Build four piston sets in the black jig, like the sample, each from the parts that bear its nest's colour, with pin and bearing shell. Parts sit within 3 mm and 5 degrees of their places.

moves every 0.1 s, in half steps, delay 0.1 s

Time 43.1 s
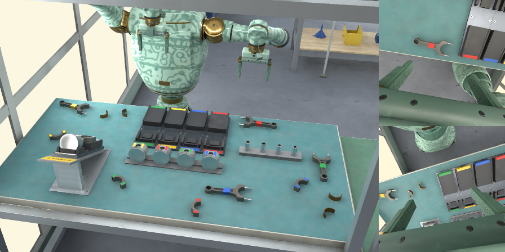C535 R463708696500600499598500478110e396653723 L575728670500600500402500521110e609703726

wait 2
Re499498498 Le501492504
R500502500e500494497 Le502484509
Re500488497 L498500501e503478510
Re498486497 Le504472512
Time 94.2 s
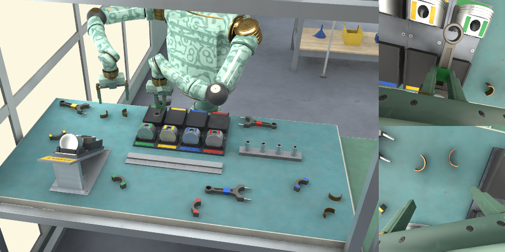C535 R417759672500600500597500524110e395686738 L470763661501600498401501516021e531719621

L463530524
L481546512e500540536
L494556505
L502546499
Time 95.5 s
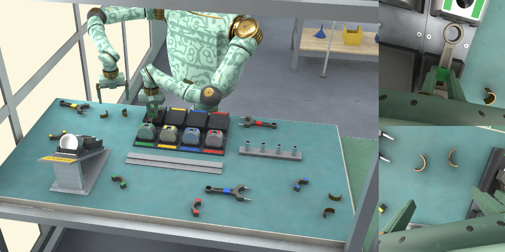C535 R417759672500600500597500524110e395686738 L462778665502600499401502516021e526728633

L500504497498500497500
hold
hold
L500498500
L499500498501500502500
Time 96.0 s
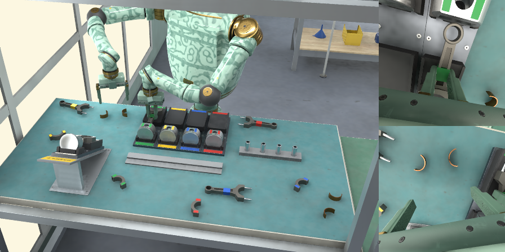C535 R417759672500600500597500524110e395686738 L462779665504600497401504516021e525728634

L499502498502500506500
L500500497501500507500
L501498494
L500498490
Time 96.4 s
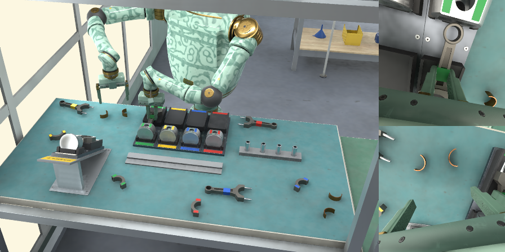C535 R417759672500600500597500524110e395686738 L462780664501600498401501516021e527729633

L500498490501500502500
L500498490
L500498490
L498496491
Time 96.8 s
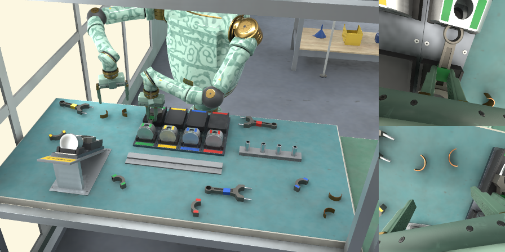C535 R417759672500600500597500524110e395686738 L462780662500600499401500516021e528729633

L498496491
L497498490
L499498488
L500496490
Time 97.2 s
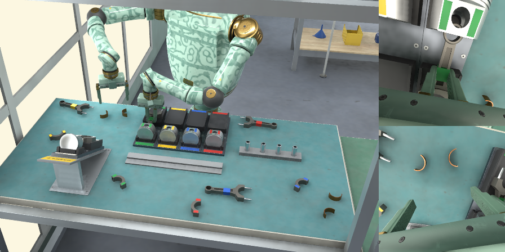C535 R417759672500600500597500524110e395686738 L461780660500600499401500516021e528729632

L498496491
L498496491
L500498490
L499498488
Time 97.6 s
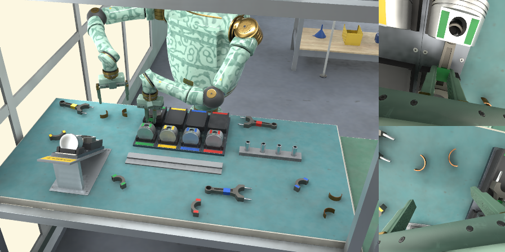C535 R417759672500600500597500524110e395686738 L461780657500600499401500516021e528729631

L500498490
L499496493
hold
hold
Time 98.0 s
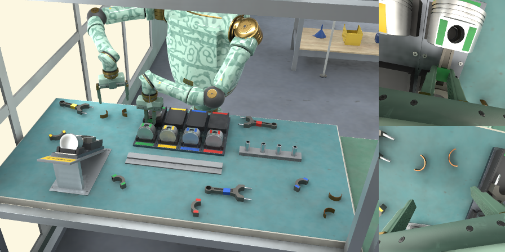C535 R417759672500600500597500524110e395686738 L461780656500600499401500516021e529728631

hold
R491500505500494500460 L500500497497500500529
R479502512500488500460
R460506524500480500460
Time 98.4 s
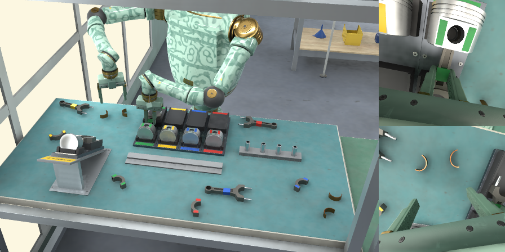C535 R416759673500600500596500527080e395686738 L461780655500600498401500516038e529728631

R442508533500472500482
R427512540500464500500
R418514544498460501500 L501496502
R417518547498458501500 L501488502
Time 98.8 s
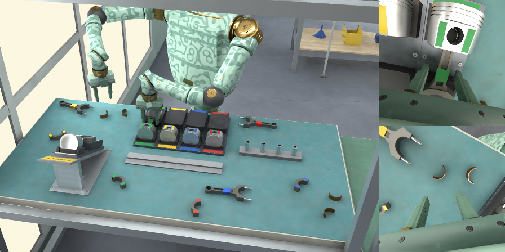C535 R402761680500600500587500549052e394687747 L461780655500600498401500516050e529728631

R417520547500458500500 L503476500
R418524544500458500500 L510458497
R418526544498458501500 L520446490e509478473
R421528545500460503500 L545448480
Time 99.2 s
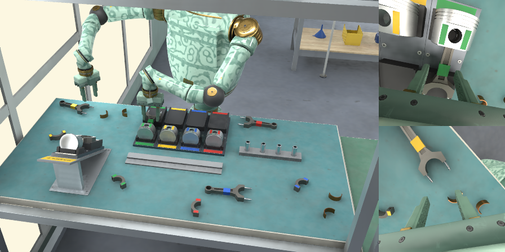C535 R386765689501600500571499571052e394690757 L461775655500600498401500516050e528725628

R424528542500462503500 L568456470502500499500
R436526535498466501500 L584462462
R448522528500472500500 L593464457e585476449
R465514520501482502500 L598472456e593480457
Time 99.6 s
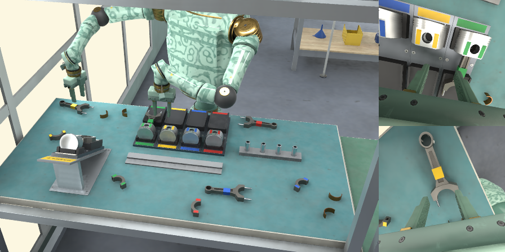C535 R369772699500600500546500589052e395693762 L477763647499600498401499516050e539720618

R479508512500490503500 L599480455e600480465
R491502505 L599486455503500498500e605482476
R498500501498498501500 L599490455e611482486
L597496455e613482495
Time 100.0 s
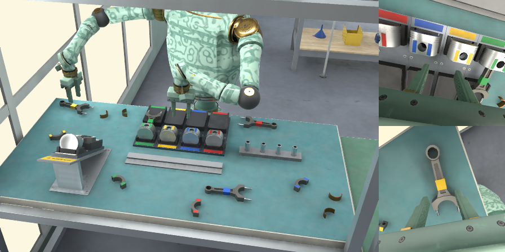C535 R364774701500600500539500592052e395694762 L498759637499600500401499516050e561716610

L592498456e609480503
L582500461e596478509
R500498500 L566500471e577478511
L545500480e553484509
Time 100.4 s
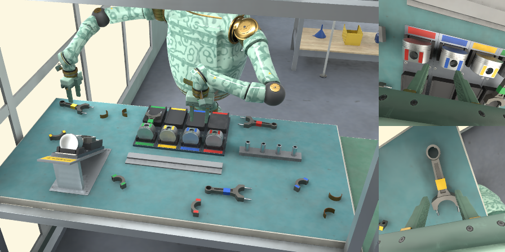C535 R365774701500600500539500592052e395694762 L515759629499600500401499516050e584712611

L527500486
L512500493
L504500499
hold
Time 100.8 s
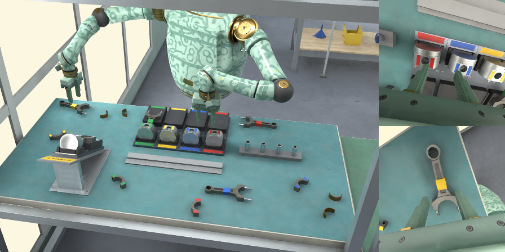C535 R364774701499600500539500592052e395694762 L522759626500600500401500516050e593709612

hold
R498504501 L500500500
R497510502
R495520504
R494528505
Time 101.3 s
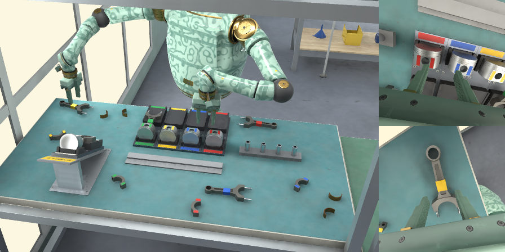C535 R364776701500600500539500592052e395695762 L522759626500600500401500516050e593709612

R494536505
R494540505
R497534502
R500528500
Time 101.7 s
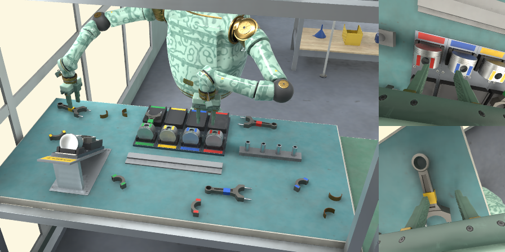C535 R362784702500600500539500592052e396699759 L522759626500600500401500516050e592709612

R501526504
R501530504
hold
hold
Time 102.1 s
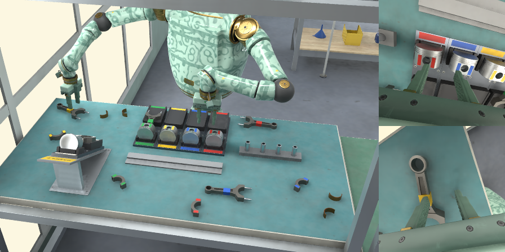C535 R362784702498600497539503592051e396700759 L522759626500600500401500516050e592709612

R502520506508500497500
R504508505
R507488502509500495500
R511470501509498495500
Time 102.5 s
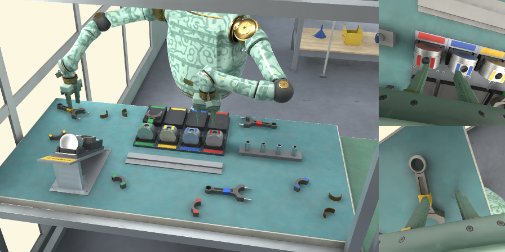C535 R362784702499600499539501592052e396699760 L522759626500600500401500516050e593710612

R510464500506498498500
R507474499
R503488500502500499500
R500496500
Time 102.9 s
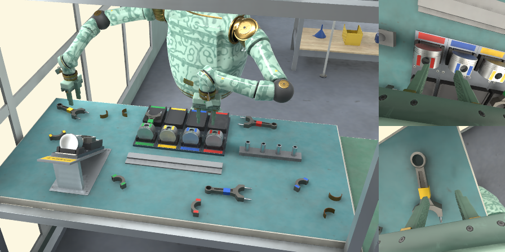C535 R364778702500600502538498592052e395697760 L522759626500600500401500516050e593709612

hold
hold
R499494493500504500500
R495490481500510500500e498492481
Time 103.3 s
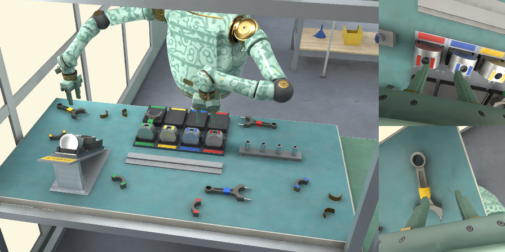C535 R364778702501600503539497592052e395697760 L522759626500600500401500516050e592709612

R491486466498516501500
R488484459497518502500
R490486465497516502500
R494492479498510501500
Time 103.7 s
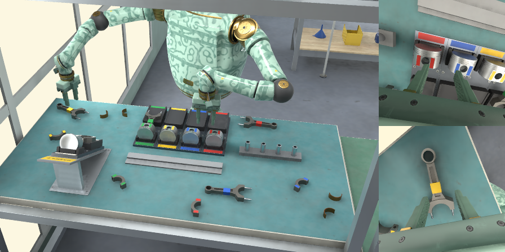C535 R362775694500600501549499587052e395696754 L522759626500600500401500516050e592709612

R497496490
R499498496500502500500
hold
hold
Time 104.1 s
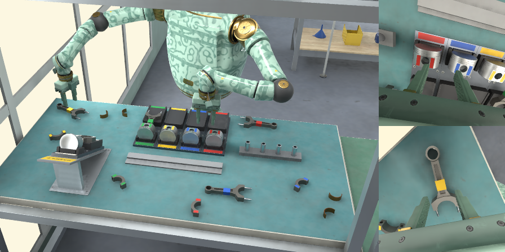C535 R361774692500600501552499585052e395696751 L522759626500600500401500516050e592709612

R500504503
R498510504
R495520504
R495530504498500501500
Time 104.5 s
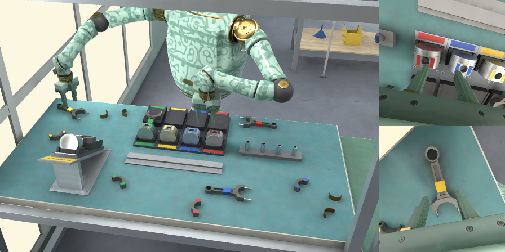C535 R361776693500600501552499585052e395696751 L522759626500600500401500516050e592709612

R494536505
R495540507
R497536502
R500528503
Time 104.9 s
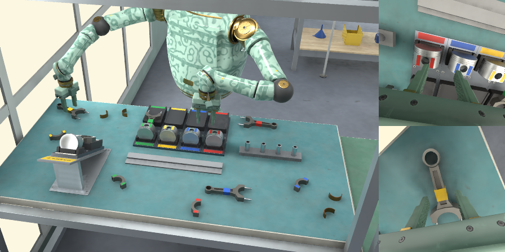C535 R360784694500600500552500585052e396700749 L522759626500600500401500516050e592709612

R500518500
R500510500
R500504500
hold
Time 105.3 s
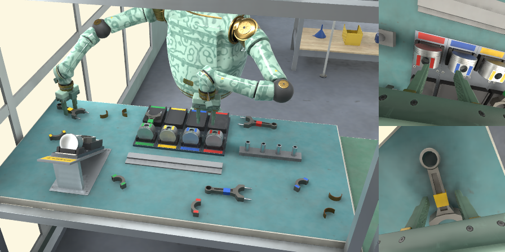C535 R359788694500600500552500585052e397703747 L522759626500600500401500516050e592709612

hold
hold
R501498502500500500460
R501498502500500500460
R500500500500500500466
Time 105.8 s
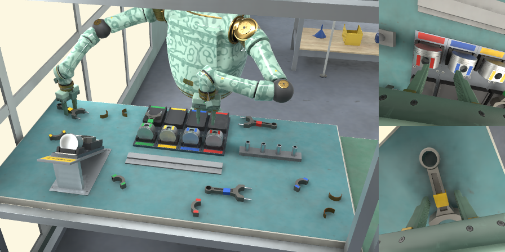C535 R360788694500600500552500585034e397703747 L522759626500600500401500516050e592709612

hold
hold
hold
R504488499500498500500
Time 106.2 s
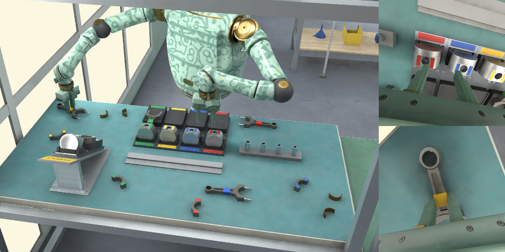C535 R360788694500600500552500585021e397703747 L522759626500600500401500516050e592709612

R512476499500494500500
R532464492500486500500
R559456487500476500500
R578456482499466498500e491472525
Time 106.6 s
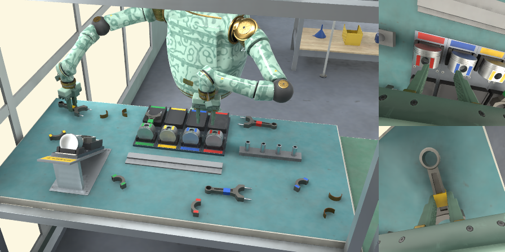C535 R364783692499600500545500589021e396701750 L521759626500600500401500516050e592709612

R588462479500460497500e494476515
R594468477500458497500e497486505
R597472477502458499500e498490501
R598474479500458500500e498492491
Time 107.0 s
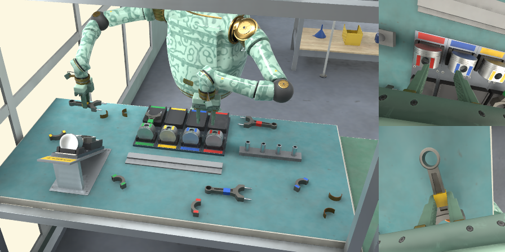C535 R383775688499600500517500599021e395696754 L522759626500600500401500516050e592709612

R598476479500458497500
R598474476500458497500
R597474475499458498500
R597478477500458500500
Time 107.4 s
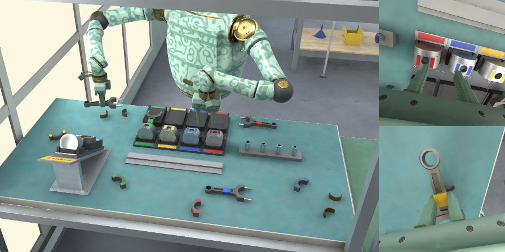C535 R404770682499600500486500599021e395695752 L522759626500600500401500516050e592709612

R598478479502458499500
R598480479500458497500
R597480477500456497500
R597482477500458500500
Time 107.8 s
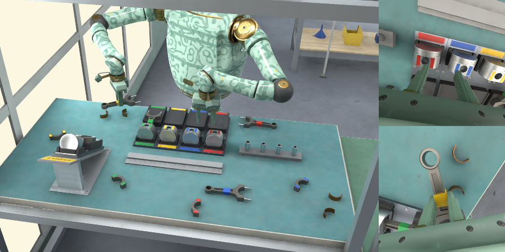C535 R425766677499600500455500589021e396695743 L522759626500600500401500516050e592709612

R597484477500458500500
R598484479499458498500
R598486479500458497500
R597488477502458499500
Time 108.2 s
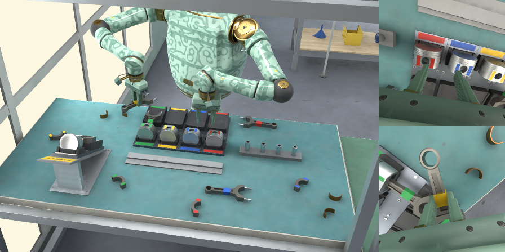C535 R446763672499600500429500570021e400696728 L522759626500600500401500516050e592709612

R597488477500458500500
R595490479499458498500
R595496479499458498500
R594500480499460498500
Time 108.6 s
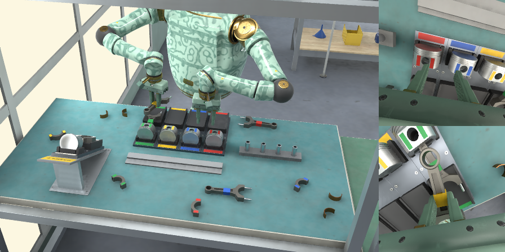C535 R467762667499600500410499543021e409697711 L522759626500600500401500516050e592709612

R585504482500462500500
R567514485500470500500
R548526490499480498500
R525542496499490498500
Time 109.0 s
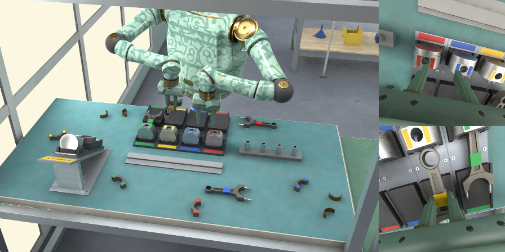C535 R483764663499600500402499521021e422700698 L522759626500600500401500516050e592709612

R507552499
R500544500
R498528501
R500512503
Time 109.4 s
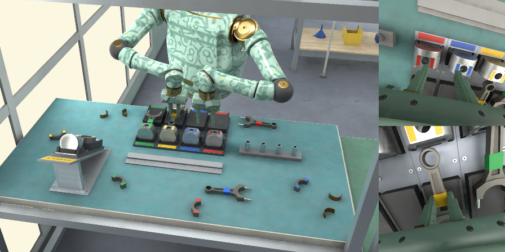C535 R486775662499600500401499516021e426708698 L522759626500600500401500516050e592709612

R498502501500500500500
hold
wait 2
R500500500500500497500
R500504497499500496500
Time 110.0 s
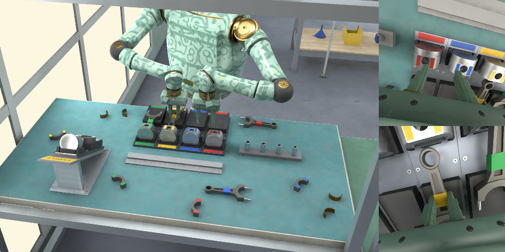C535 R486776662499600500401499516021e426709699 L522759626500600500401500516050e592709612

R500506497499502496500
R499506498499502496500
hold
R499498498500500497500
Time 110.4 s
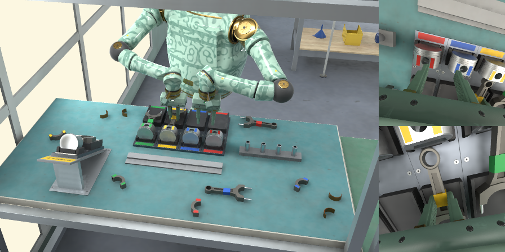C535 R486778662503600499401503517021e425711701 L522759626500600500401500516050e592709612

R500498500
R498500501500500500500
R499500498501500504500
R500502497502500509500
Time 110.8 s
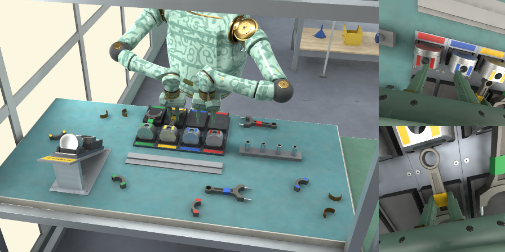C535 R486778661504600499402504517021e425712701 L522759626500600500401500516050e592709612

R501500494501500507500
R499498493
R498498491
R498498491
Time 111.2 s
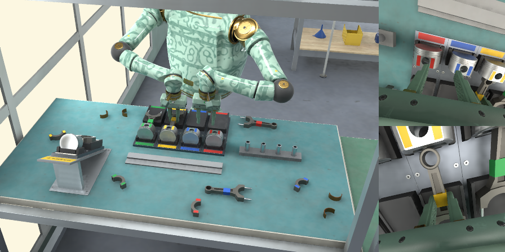C535 R485779660499600500401499517021e427711699 L522759626500600500401500516050e592709612

R500496490
R500496490
R498498491
R498498491
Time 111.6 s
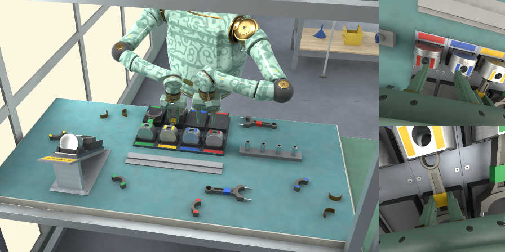C535 R485779658499600500401499517021e428711698 L522759626500600500401500516050e592709612

R500498490
R500496490
R498496491
R497498490
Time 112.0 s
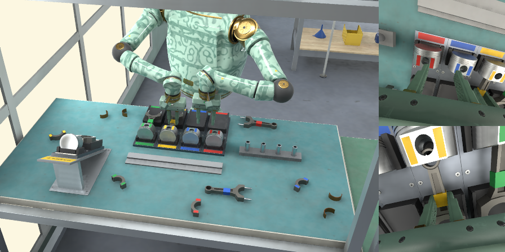C535 R485779656499600500401499517021e428711698 L522759626500600500401500516050e592709612

R500498490
R500498490
R498498491
R498498491
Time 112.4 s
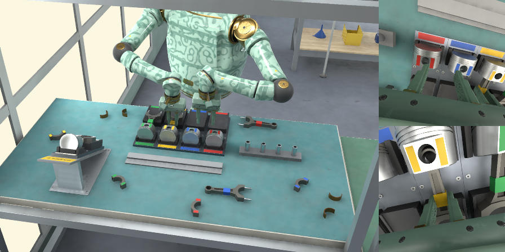C535 R484779653499600500401499517021e429711697 L522759626500600500401500516050e592709612

R499496493
hold
hold
R500500500498500501529 L513500497
